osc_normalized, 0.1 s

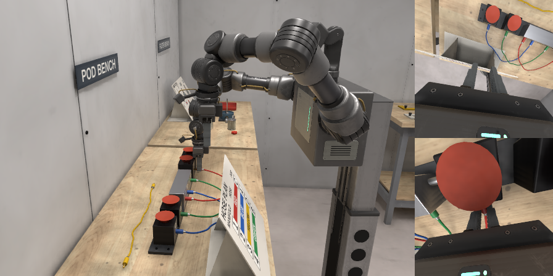R 537 -218 55, -1 1 -100, -10 -100 0, 13. L 507 295 375, 0 0 -100, -2 -100 0, 28. Base. Camera 518 1307 733, -1 -94 -33, -100 1 0

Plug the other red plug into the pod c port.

[0.010, -0.001, 0.000, 0.000, 0.000, 0.000, 0.99, 0.000, 0.000, 0.000, 0.000, 0.000, 0.000, 0.48, 0.000, 0.000, 0.000]
